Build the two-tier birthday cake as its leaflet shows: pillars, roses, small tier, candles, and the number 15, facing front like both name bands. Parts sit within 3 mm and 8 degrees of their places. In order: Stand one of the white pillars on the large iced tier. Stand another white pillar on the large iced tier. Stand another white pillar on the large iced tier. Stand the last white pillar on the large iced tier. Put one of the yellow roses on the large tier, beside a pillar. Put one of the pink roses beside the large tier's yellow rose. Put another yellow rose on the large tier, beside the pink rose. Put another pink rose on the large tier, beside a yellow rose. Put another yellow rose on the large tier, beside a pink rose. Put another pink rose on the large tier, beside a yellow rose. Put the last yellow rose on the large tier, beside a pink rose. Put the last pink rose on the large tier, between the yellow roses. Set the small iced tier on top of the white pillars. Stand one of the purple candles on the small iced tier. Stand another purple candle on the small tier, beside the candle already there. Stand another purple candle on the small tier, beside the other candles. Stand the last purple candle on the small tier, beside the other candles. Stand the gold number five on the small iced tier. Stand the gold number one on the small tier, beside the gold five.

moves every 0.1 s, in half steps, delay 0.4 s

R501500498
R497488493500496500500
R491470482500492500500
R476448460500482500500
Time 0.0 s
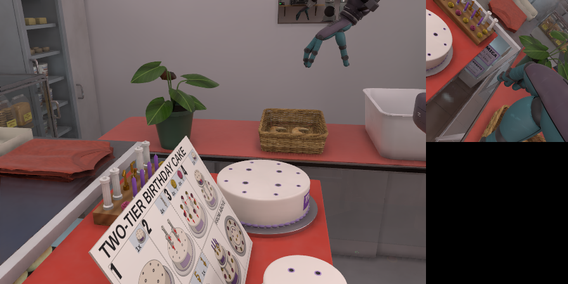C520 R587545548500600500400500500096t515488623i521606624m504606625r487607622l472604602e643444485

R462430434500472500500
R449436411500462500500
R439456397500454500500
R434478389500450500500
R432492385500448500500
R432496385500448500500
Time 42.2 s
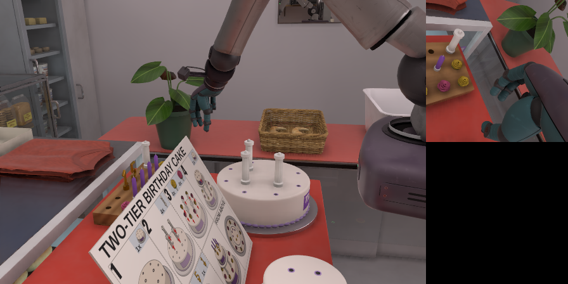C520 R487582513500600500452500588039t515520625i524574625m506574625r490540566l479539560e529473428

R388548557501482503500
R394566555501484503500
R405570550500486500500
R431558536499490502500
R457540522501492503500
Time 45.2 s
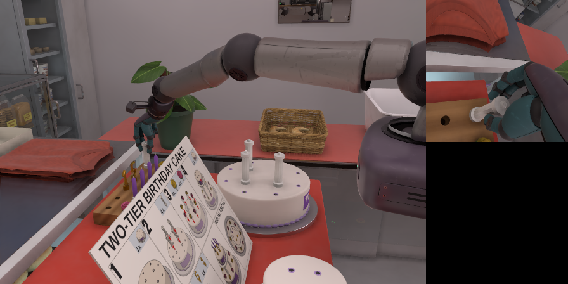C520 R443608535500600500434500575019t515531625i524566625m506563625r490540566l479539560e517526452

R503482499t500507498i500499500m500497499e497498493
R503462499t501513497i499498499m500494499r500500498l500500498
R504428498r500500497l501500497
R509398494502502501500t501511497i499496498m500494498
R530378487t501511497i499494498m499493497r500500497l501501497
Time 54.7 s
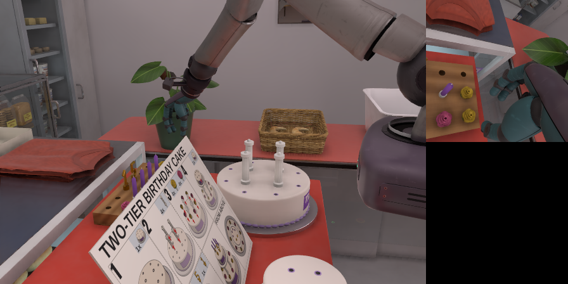C520 R468592526501600500430501572039t515520625i524574626m507574625r490540566l479539560e527488448

hold
R502500501502500501500
R502498501
hold
hold
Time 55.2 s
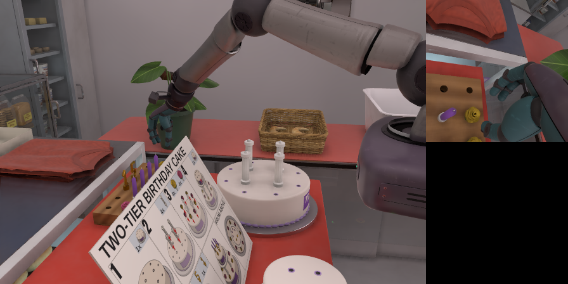C520 R456602531500600499426501567039t515520625i524574626m507574625r490540566l479539560e522504453

hold
hold
R503496499
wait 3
R501528498
R501556498
R502580497
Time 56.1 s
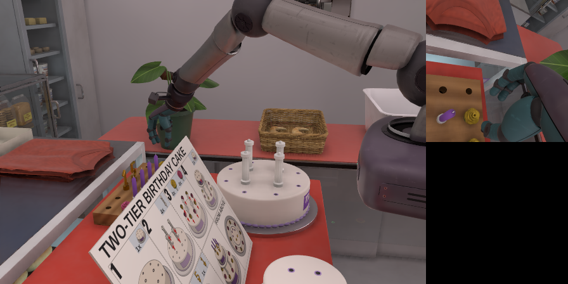C520 R456602532500600500426500567039t515520625i524574626m507574625r490540566l479539560e522504453

R501584498
R501574498
R502560497
R503540499
R503524499
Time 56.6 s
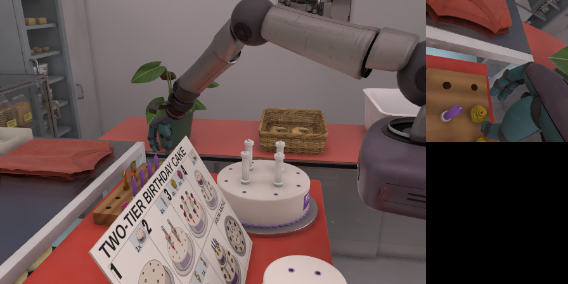C520 R456610532500600500426500568039t515520625i524574626m507574625r490540566l479539560e522509455

R503512499
hold
hold
Rt500506500i500494500m500495500
hold
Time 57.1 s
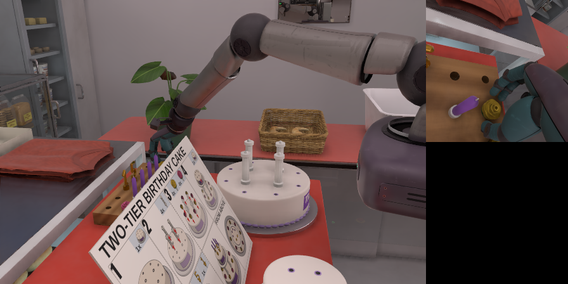C520 R456620531500600500426500567039t515520625i524574626m507574625r490540566l479539560e522517457

Rt500506500i500494500m500495500
Rt499505500i500494500m500495500
Rt499505500i500494500m500495500
Rt500500499i500499500m500495500
Rt501507498i499497499m500499499r500500499
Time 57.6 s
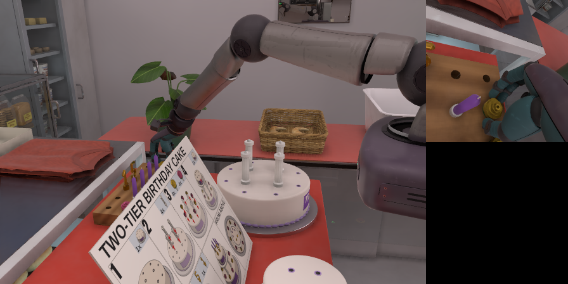C520 R456621531500600500426500567029t516525625i524568626m507569625r490540566l479539560e522517457

Rt502513496i499495498m500497498r500500497l500500498
R503496499t502518495i499492497m499495497
R503484499t501516496i499492498r500500497l501500497
R503464499r500500497
R503432499t502514496m500494498r500500497l501500498
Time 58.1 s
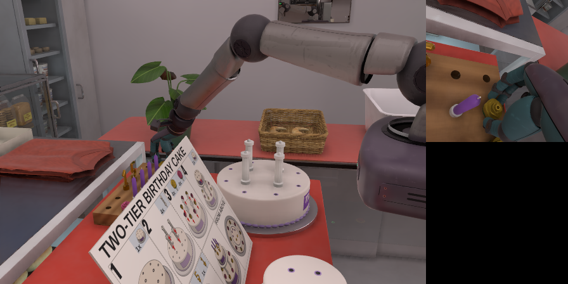C520 R456621531500600500426500568025t515526624i524565626m507566625r490540566l479539560e522517457

R508406496r500500497l500500498
R524392485e510404473
R549398470r500500497l500500498e522386471
R577426453
R597456437r500501498l500501498
